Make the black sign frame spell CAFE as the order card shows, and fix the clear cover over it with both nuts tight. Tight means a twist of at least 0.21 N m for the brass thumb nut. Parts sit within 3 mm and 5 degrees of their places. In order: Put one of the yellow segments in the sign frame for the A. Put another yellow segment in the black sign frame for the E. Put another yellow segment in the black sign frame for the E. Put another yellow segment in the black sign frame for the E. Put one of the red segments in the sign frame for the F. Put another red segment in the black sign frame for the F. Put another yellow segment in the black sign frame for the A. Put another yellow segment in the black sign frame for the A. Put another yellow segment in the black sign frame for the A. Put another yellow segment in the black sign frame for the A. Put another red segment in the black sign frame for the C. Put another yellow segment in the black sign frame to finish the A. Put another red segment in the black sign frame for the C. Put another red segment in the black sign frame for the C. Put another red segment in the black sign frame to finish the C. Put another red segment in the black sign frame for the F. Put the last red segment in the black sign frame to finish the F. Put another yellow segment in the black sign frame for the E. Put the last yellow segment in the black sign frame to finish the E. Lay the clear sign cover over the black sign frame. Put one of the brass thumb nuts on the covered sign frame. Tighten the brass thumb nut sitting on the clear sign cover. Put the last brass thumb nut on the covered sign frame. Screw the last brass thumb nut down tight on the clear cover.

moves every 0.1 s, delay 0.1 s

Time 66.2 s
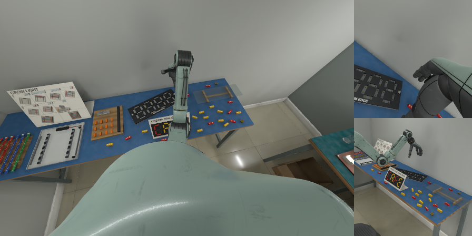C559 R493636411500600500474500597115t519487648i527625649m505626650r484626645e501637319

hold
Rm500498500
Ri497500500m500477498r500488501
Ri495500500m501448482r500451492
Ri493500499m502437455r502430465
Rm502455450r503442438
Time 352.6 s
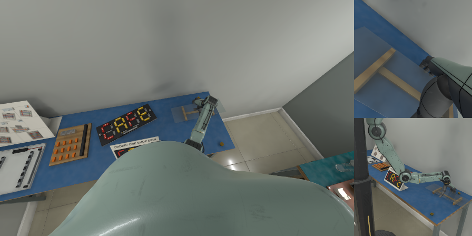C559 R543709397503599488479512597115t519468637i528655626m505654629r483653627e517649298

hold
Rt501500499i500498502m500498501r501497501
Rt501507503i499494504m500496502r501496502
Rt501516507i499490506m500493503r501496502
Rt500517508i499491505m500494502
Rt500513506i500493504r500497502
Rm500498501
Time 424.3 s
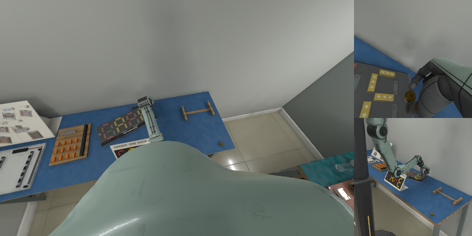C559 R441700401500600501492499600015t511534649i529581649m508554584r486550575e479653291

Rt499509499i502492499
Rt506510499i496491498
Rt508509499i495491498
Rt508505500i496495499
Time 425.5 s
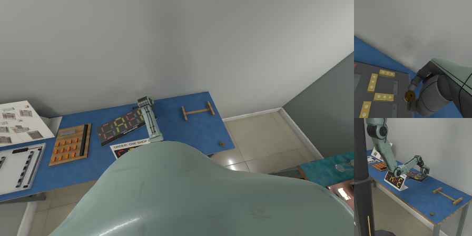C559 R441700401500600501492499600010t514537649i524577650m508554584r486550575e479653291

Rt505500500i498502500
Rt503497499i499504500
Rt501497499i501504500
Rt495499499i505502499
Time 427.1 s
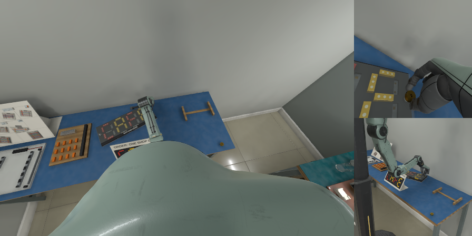C559 R441701401500600501492499600004t507541649i533573650m508554584r486550575e479653291

Rt511507497i493495497
Rt510508497i494494497
Rt509508498i496493498
Rt504499500i497501500
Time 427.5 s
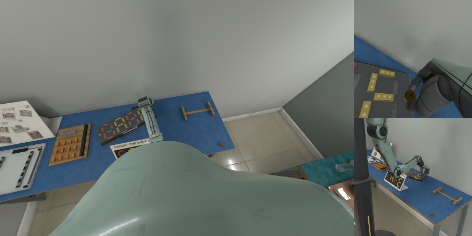C559 R441701401500600500492500600009t516537649i523577649m508554584r486550575e479653291

Rt503497500i499504500
Rt502496500i500505500
Rt498497500i503503500
Rt490500500i509500500
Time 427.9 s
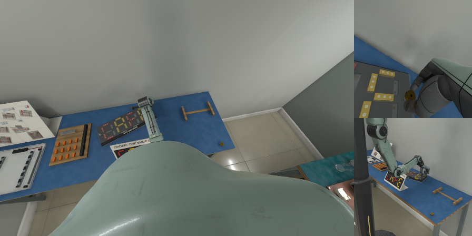C559 R441700401500600501492499600014t520534649i521581649m508554584r486550575e479653291

Rt484505500i514495500
Rt485509500i514492500
Rt492509500i508492500
Rt500509499i500492499
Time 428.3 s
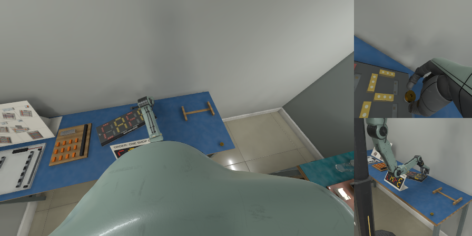C559 R441700401500600501492499600007t502539649i537576649m508554584r486550575e479653291

Rt506510499i495491498
Rt508509499i495491498
Rt508505500i496495499
Rt508504500i496496499
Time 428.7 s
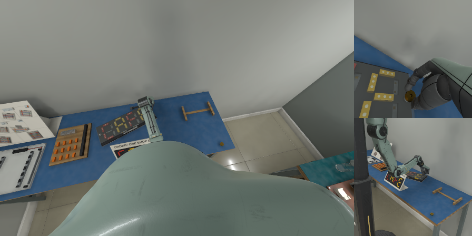C559 R441701401500600501492499600000t504545649i535570649m508554584r486550575e479653291

Rt509504499i495497498
Rt511504499i495497498
Rt512505498i494496498
Rt512505498i493496498
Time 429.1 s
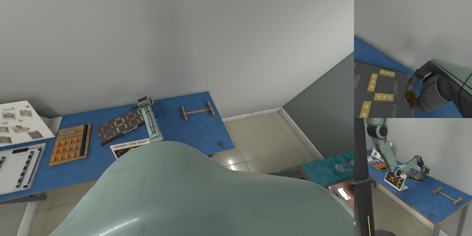C559 R441701401500600501492499600005t508541649i531574649m508554584r486550575e479653291

Rt512507498i493495498
Rt511508498i495494498
Rt509509497i497493498
Rt504499499i498503500
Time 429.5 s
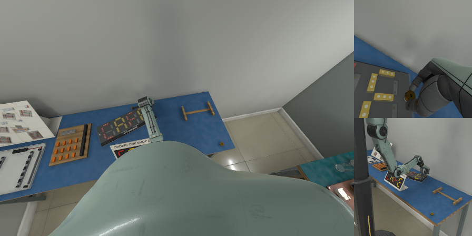C559 R441701401500600501492499600010t516537649i523577650m508554584r486550575e479653291

Rt502496499i499505500
Rt499496500i501505500
R500500500t493499500i507502500
Rt487503500i513497500
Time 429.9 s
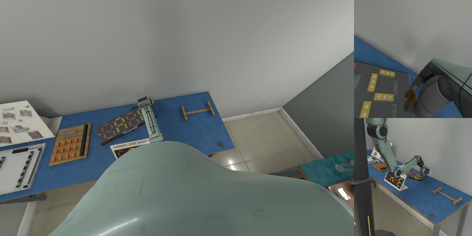C559 R441701401500600501492499600016t519533649i522582650m508554584r486550575e479653291

Rt484508500i515493500
Rt488509500i510492500
Rt497509500i503492499
Rt505510499i497491498
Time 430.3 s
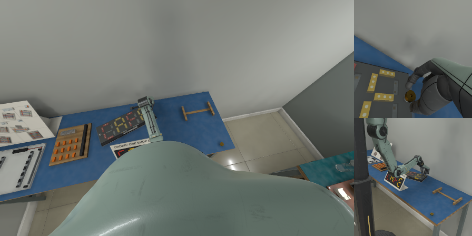C559 R441701401500600501492499600005t501540649i538574650m508554584r486550575e479653291

Rt508510499i495491498
Rt508506500
Rt508505500i496495499
Rt509504499i495496498
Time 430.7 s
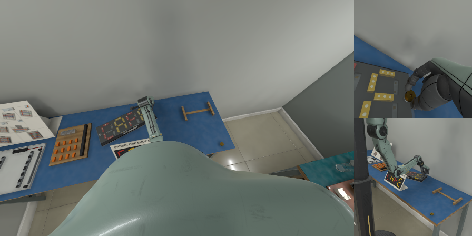C559 R441701401500600501493499600000t505544649i536570649m508554584r486550575e479653291

Rt510504499i494497498
Rt511504498i493496497
Rt512505498i493496498
Rt512507498i493495498
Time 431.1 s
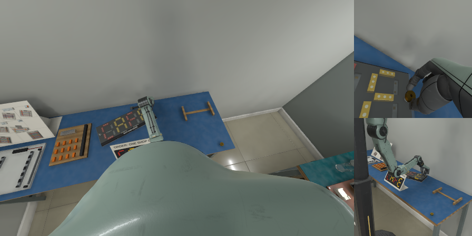C559 R441701401500600501492499600005t508540649i530574649m508554584r486550575e479653291

Rt512508498i495494498
Ri496493498
Rt505500500i497501500
Rt503497499i499504500
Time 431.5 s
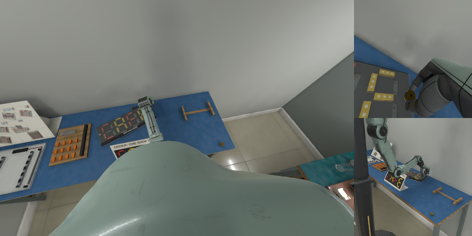C559 R441701401500600501492499600011t518536649i521578650m508554584r486550575e479653291

Rt501497499i500504500
Rt496498500i504502500
Rt489502500i510499500
Rt485506500i515494500
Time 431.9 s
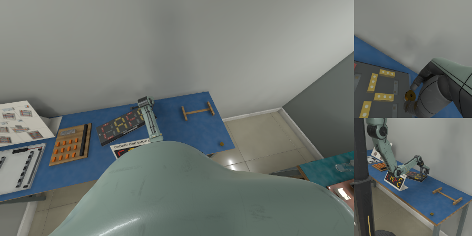C559 R441701401500600501492499600017t517533649i523582650m508554584r486550575e479653291

Rt486509500i514492500
Rt493509499i506492499
Rt502509499i499492498
Rt508510499i495491498
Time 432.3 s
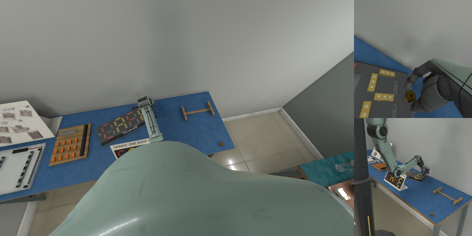C559 R441701401500600501492499600002t501542649i538573649m508554584r486550575e479653291

Rt509506500i495493499
Ri496495499
Rt509505499i496495498
Rt510505499i495496498
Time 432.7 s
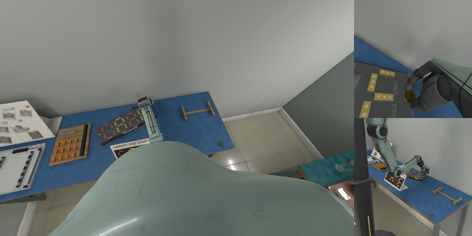C559 R441700401500600501492499600001t505543649i535571650m508554584r486550575e479653291

Rt511505499i494496498
Rt511505498i493496497
Rt511506498i493495498
Rt511507498i494494498
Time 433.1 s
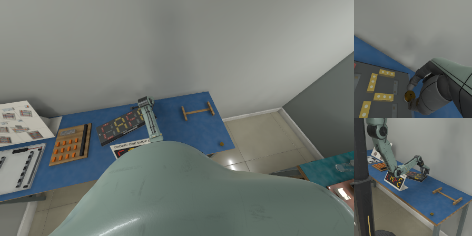C559 R441701401500600501492499600006t510539649i529575650m508554584r486550575e479653291

Rt510508498i495493498
Rt505500500i496501500
Rt503497500i498503500
Rt502496500i500505500
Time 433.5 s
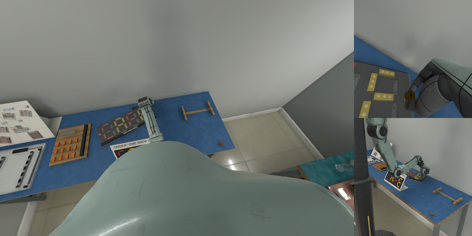C559 R441701401500600501492499600010t518537649i521577650m508554584r486550575e479653291

Rt499497500i502504500
Rt492500500i508501500
Rt485504500i513496500
Rt484508499i514492499
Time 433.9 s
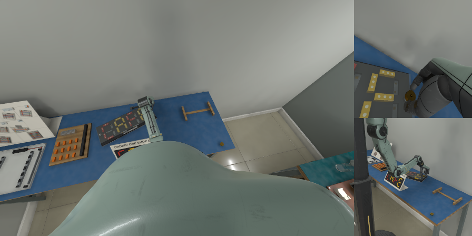C559 R441701401500600501492499600016t514534649i527581650m508554584r486550575e479653291

Rt490509499i509492499
Rt499509499i502492499
Rt506509500i497491499
Rt508509499i495491498
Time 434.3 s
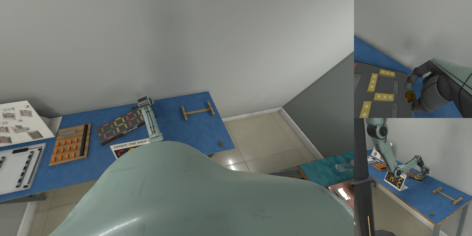C559 R441701401500600501492499600002t502543648i538573649m508554584r486550575e479653291

Rt508505500i496495499
Rt508504500i496496499
Rt509504499i495496498
Rt510504499i494497498
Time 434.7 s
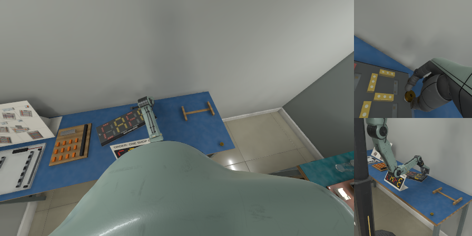C559 R441701401500600501492499600000t505543649i534571649m508554584r486550575e479653291

Rt511504499i493497498
Rt512505498i493496498
Rt512507498i494495498
Rt511508498i495493498
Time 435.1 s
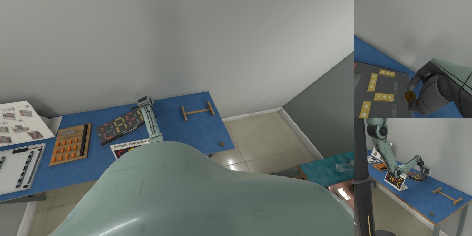C559 R441701401500600501492499600008t512538649i526576650m508554584r486550575e479653291

Ri497493498
Rt504499499i497502500
Rt502496499i499505500
Ri500505500
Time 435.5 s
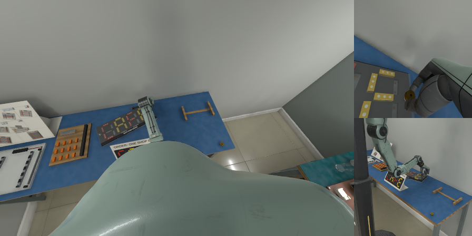C559 R441701401500600501492499600011t518536649i521578650m508554584r486550575e479653291

Rt495498500i506503500
Rt488502500i512498500
Rt484507500i515493500
Rt487509500i512492500
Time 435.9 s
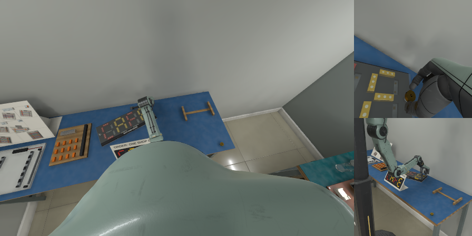C559 R441701401500600501492499600016t514533649i527582650m508554584r486550575e479653291

Rt495509500i504492499
Rt503510499i498491498
Rt508510499i495490498
Rt509506500i496494499
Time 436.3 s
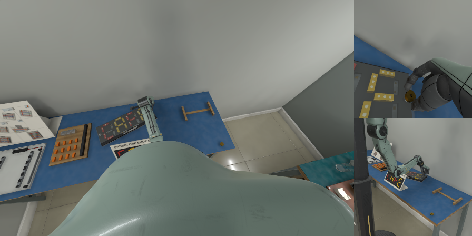C559 R441701401500600500492500600000t503544649i537570649m508554584r486550575e479653291

Ri496495499
Rt508505499i495496498
Rt510504499i495496498
Rt511504499i493496498
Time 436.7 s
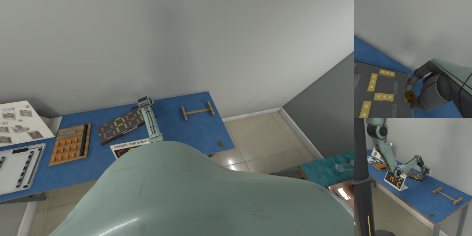C559 R441701401500600501492499600002t505542649i534572649m508554584r486550575e479653291

Rt512505499i493496498
Rt513506498i493495498
Rt512508497i494494497
Rt511509497i496493497
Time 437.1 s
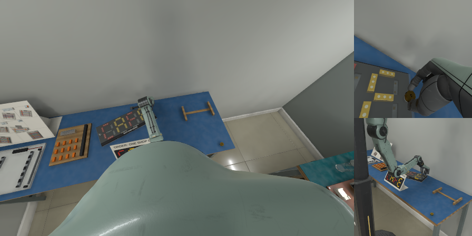C559 R441701401500600501492499600010t513537649i525577650m508554584r486550575e479653291

Rt506501500i497501500
Rt503498500i499503500
Rt501496500i499504500
Rt498498500i503503500
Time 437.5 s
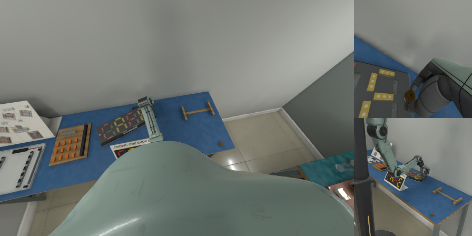C559 R441701401500600501492499600013t519535649i521579650m508554584r486550575e479653291

Rt491501500i509500500
Rt485505500i514495500
Rt485508500i514492500
Rt492509499i508492499
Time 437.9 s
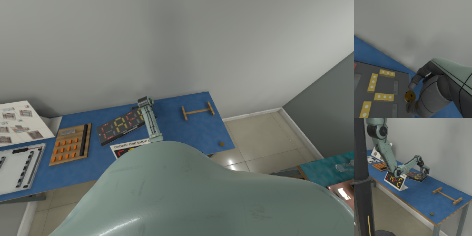C559 R441701401500600501492499600012t507536649i533579650m508554584r486550575e479653291

Rt500509499i500492499
Rt506510499i495491498
Rt508509499i495491498
Rt508506500i496495499
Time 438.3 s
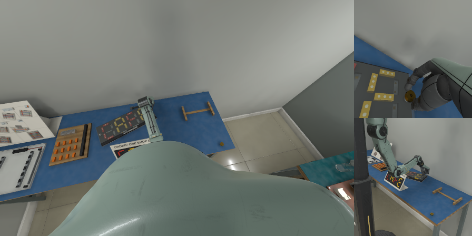C559 R441701401500600501492499600000t503544649i536570649m508554584r486550575e479653291

Rt509505500
Rt510504499i495496498
Rt511504499i494496498
R500501500t511505498i493496497
